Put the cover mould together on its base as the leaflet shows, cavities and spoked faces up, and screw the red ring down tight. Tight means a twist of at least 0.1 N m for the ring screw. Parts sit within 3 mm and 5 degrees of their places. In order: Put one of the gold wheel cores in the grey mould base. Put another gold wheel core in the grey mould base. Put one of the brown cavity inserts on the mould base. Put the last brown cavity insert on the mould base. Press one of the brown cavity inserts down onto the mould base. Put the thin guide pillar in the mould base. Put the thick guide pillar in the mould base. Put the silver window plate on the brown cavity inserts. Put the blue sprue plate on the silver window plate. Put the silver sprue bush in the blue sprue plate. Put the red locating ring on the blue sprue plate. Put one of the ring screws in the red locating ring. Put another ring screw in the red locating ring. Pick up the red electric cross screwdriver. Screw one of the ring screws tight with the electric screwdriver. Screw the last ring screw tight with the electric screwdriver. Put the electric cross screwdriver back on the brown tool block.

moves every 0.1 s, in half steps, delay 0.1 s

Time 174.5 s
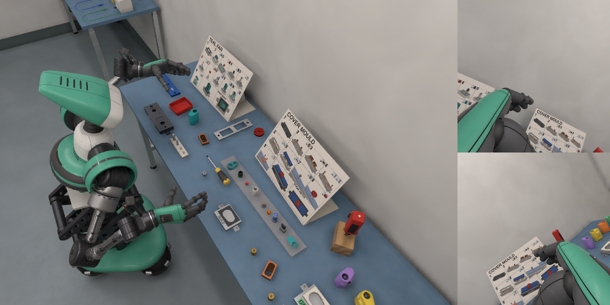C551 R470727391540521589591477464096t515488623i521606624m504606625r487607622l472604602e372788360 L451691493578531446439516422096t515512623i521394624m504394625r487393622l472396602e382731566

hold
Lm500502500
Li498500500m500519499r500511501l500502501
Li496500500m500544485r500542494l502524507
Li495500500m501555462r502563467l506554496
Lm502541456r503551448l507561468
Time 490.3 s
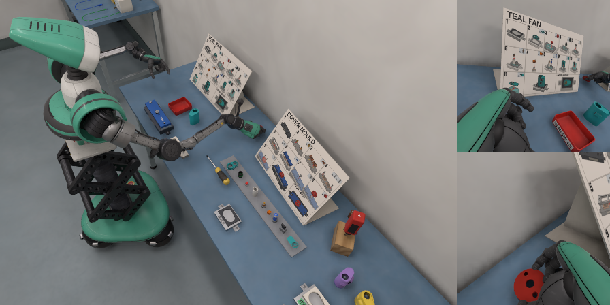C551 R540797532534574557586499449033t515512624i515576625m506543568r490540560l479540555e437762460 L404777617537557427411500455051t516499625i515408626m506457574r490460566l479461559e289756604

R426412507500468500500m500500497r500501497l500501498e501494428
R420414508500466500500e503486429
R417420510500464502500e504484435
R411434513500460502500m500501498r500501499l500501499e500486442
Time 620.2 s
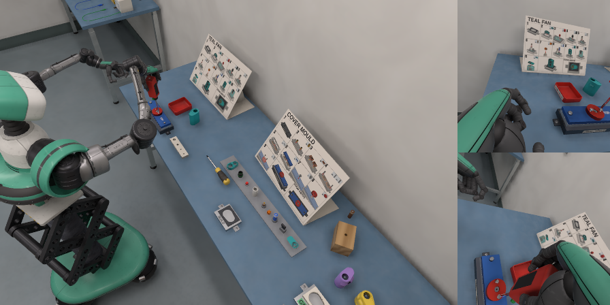C551 R407749555505600498522501598035t516520624i521570625m503571625r488569621l473588610e419725454 L355773595548567444424500435030t516484607i516422608m506457574r490460566l478461559e277730533

R500496500
hold
Rt501532490m501490497r500498500
hold
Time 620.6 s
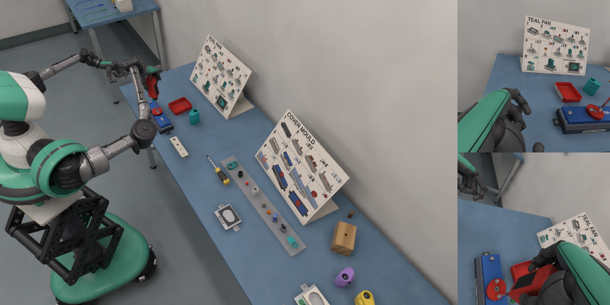C551 R407749555505600498522501598035t516520624i521570625m503570625r488569621l473588610e419725454 L355773595548567444424500435030t516484607i516422608m506457574r490460566l478461559e277730533

hold
hold
hold
R498496498
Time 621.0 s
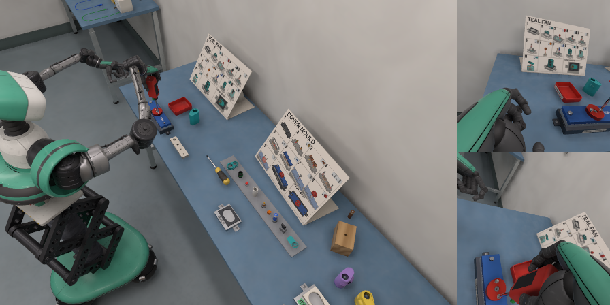C551 R407749555505600498522501598035t515520624i521570625m504571625r488570621l473588610e419725454 L355773595548567444424500435030t516484607i516422608m506457574r490460566l478461559e277730533

R498496496
R498496496
hold
hold
R500498498
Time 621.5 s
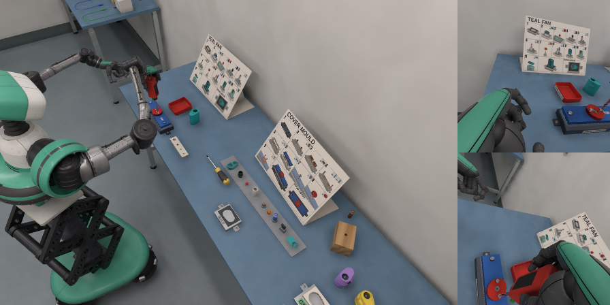C551 R407748554505600498522501598035t515520624i521570625m504571625r488570621l473588610e419725454 L355773595548567444424500435030t516484607i516422608m506457574r490460566l478461559e277730533

R498500498
R498502498t500531490r500496499
R500502500
R500502500
R500504498
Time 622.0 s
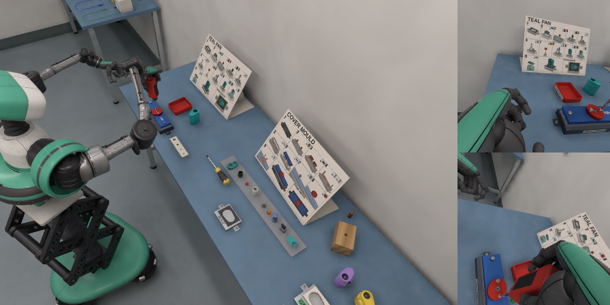C551 R407749554505600498522501598035t515520624i521570625m504571625r488570621l473588610e419726454 L355773595548567444424500435030t516484607i516422608m506457574r490460566l478461559e277730533

R500498500
hold
hold
hold
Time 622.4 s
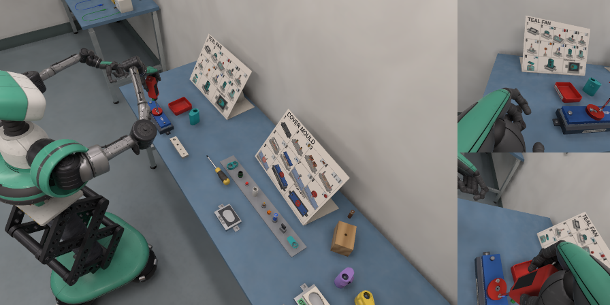C551 R407749555505600498522501598035t515520624i521570625m504571625r488570621l473588610e419726454 L355773595548567444424500435030t516484607i516422608m506457574r490460566l478461559e277730533

hold
R500498498
hold
R500502498
R500504498
R500506498
R500508500
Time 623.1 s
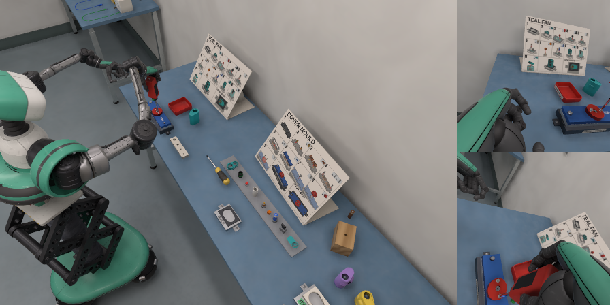C551 R407749554505600498522501598035t515520624i521570625m504571625r488570621l473588610e419726454 L355772595548567444424500435030t516484607i516422608m506457574r490460566l478461559e277730533

hold
hold
R502508500
R502510500
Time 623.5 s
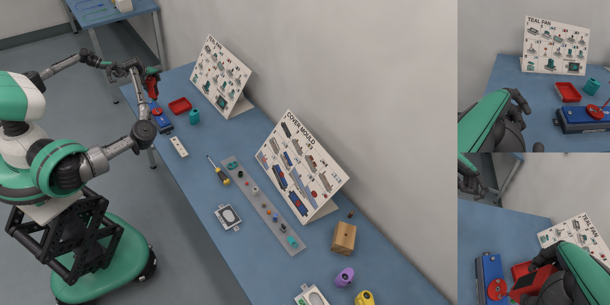C551 R407749554505600498522501598035t515520624i521570625m504571625r488570621l473588610e419726454 L355773595548567444424500435030t516484607i516422608m506457574r490460566l478461559e277730533

hold
hold
hold
hold
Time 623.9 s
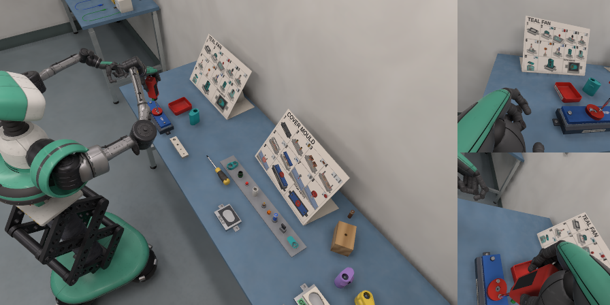C551 R407749554505600498522501598035t515520624i521570625m504571625r488570621l473588610e419726454 L355772595548567444424500435030t516484607i516422608m506457574r490460566l478461559e277730533

hold
hold
hold
hold
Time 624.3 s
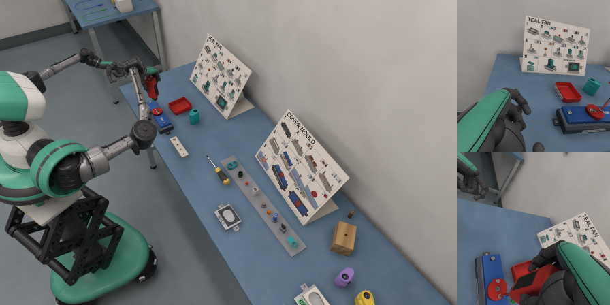C551 R407749554505600498522501598035t515520624i521570625m504571625r488570621l473588610e419726454 L355772595548567444424500435030t516484607i516422608m506457574r490460566l478461559e277730533

hold
R502508498
hold
R502510500
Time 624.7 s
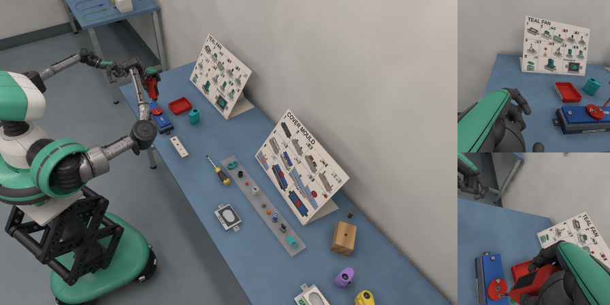C551 R407750554505600498522501598035t515520624i521570625m504571625r488570621l473588610e419726454 L355772595548567444424500435030t516484607i516422608m506457574r490460566l478461559e277730533

hold
hold
hold
hold
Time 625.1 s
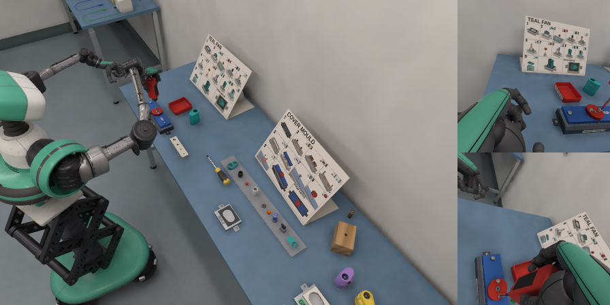C551 R407750554505600498522501598035t515520624i521570625m504571625r488570621l473588610e419726454 L355772595548567444424500435030t516484607i516422608m506457574r490460566l478461559e277730533

hold
hold
R500508500498502500500
hold
